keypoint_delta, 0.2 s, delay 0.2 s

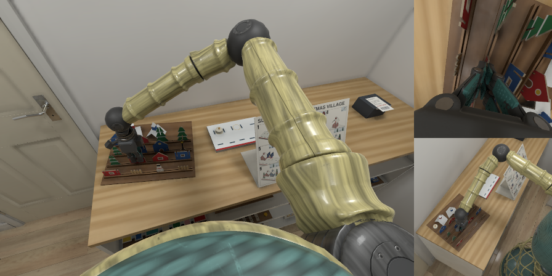R -306 688 490, 0 100 0, -11 0 99, 2. Base. Head -24 49. Camera 741, 0 75 66, 100 0 0

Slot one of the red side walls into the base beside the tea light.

R500470500500501504501501495
